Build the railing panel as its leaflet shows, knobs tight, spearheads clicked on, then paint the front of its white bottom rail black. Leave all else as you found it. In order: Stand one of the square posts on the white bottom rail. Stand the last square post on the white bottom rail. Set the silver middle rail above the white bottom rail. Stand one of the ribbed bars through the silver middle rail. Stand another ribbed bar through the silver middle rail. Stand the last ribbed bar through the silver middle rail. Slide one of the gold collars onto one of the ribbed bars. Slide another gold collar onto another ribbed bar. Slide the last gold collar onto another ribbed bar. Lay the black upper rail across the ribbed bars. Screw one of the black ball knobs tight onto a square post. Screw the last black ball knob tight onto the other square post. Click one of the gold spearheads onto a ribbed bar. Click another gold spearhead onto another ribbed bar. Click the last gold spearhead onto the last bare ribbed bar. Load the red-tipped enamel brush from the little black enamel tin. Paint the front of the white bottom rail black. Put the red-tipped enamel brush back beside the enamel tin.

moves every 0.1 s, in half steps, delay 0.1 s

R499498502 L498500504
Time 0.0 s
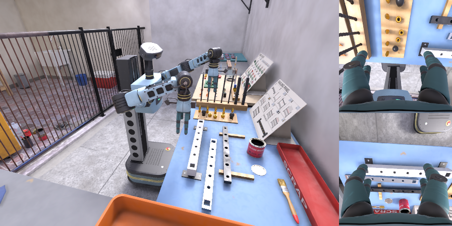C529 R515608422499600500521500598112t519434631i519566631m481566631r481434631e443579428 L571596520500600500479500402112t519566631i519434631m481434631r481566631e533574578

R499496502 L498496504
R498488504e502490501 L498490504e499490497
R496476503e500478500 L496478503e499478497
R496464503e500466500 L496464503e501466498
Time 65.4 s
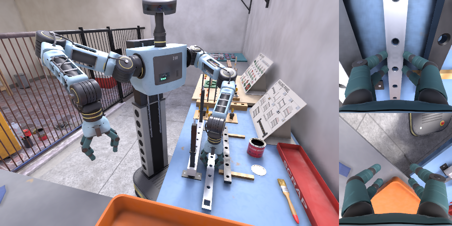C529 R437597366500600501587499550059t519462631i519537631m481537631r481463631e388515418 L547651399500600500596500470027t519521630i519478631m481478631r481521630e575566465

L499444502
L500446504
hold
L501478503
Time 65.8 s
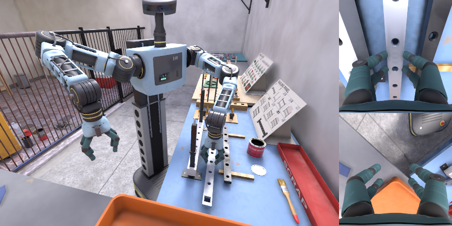C529 R437597366500600501587499550059t519462631i519537631m481537631r481463631e388515418 L547644400500600500596500470027t519521630i519478631m481478631r481521630e577561465

hold
hold
hold
hold
L500478504
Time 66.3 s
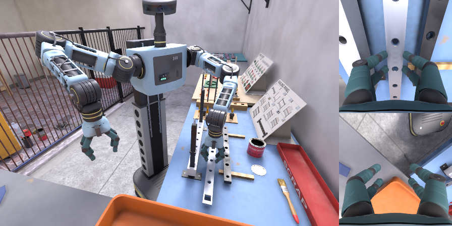C529 R437598366500600501587499550059t519462631i519537631m481537631r481463631e388515418 L547642399500600500596500470027t519521630i519478631m481478631r481521630e577560465

L501458507
L504428515
L505404527
L511382543
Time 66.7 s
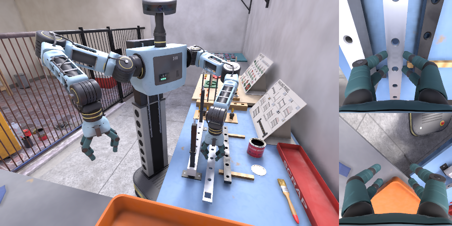C529 R437598366500600501587499550059t519462631i519537631m481537631r481463631e388515418 L547638400500600500596500470027t519521630i519478631m481478631r481521630e579557465

L513366555t500470484i500546468m500546468
L517356566500498500500
L517352570
L518352573
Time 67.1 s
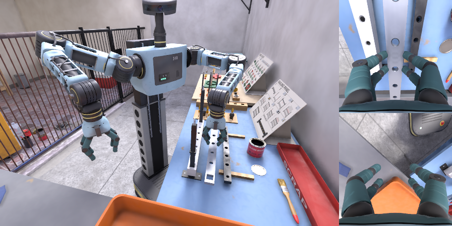C529 R437598366500600501587499550059t519462631i519537631m481537631r481463631e388515418 L549622406500600500596500471027t519521630i519478631m481478631r481521630e588548472

L518352573502498501500
L518352573
L516354574500498500500
L509358573500498500500
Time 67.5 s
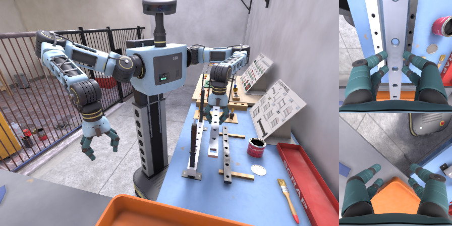C529 R437597366500600501587499550059t519462631i519537631m481537631r481463631e388515418 L552597418500600499596500472027t519521630i519478631m481478631r481521630e595537482

L499366572
L474388568502498501500e505446536
L449414564
L425446555
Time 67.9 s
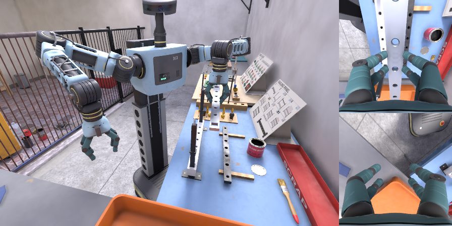C529 R437597366500600501587499550059t519462631i519537631m481537631r481463631e388515418 L552576428500600499596500473027t519521630i519478631m481478631r481521630e598528490

L412472544
L423496532
L440510522
L466512515t500470485
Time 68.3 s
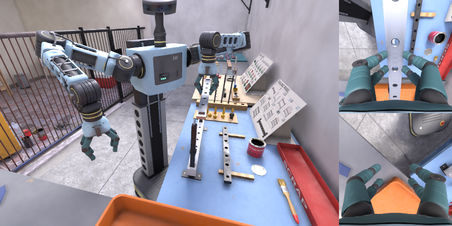C529 R437598366500600501587499550059t519462631i519537631m481537631r481463631e388515417 L541571435500600500596500473027t519521630i519478631m481478631r481521630e595523488

hold
L495500506
hold
hold
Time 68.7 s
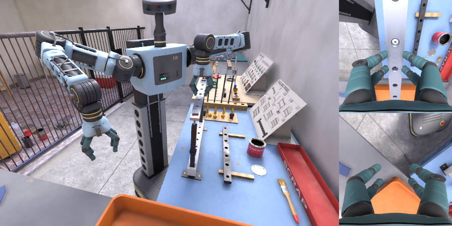C529 R437597366500600501587500550059t519462631i519537631m481537631r481463631e388515417 L536573437500600500596500473027t519521630i519478631m481478631r481521630e594523486

hold
hold
L499508502495500502500
L499522502491500505500
L499536502
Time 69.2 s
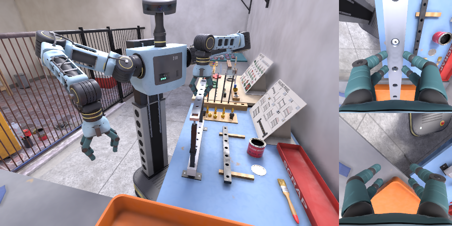C529 R437597366500600501587499550059t519462631i519537631m481537631r481463631e388515417 L536573437500600499596500473027t519521630i519478631m481478631r481521630e594524486

L499544502
L499544502
L499540502
L500536504
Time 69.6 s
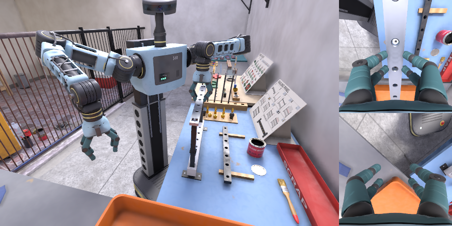C529 R437597366500600501587499550059t519462631i519537631m481537631r481463631e388515417 L536581436498600497596501473027t519521630i519478631m481478631r481521630e596527487

L500538504
L500554504
L501574503
L501596503
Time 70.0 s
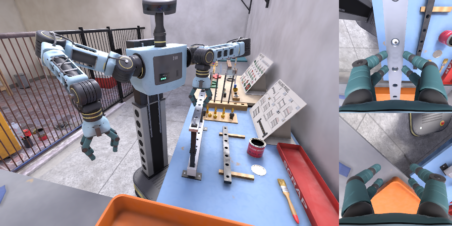C529 R437597366500600501587499550059t519462631i519537631m481537631r481463631e388515417 L536588436498600497596501473027t519521630i519478631m481478631r481521630e596530486

L499610502
L498606504
L499596506
L499576506t500471486e495532491
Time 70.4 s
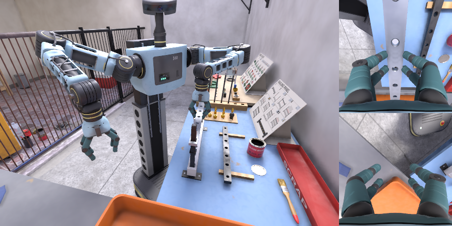C529 R437597366500600501587499550059t519462631i519537631m481537631r481463631e388515417 L536603436498600497596501473027t519521630i519478631m481478631r481521630e597538485

L500556504
L499532502
hold
hold
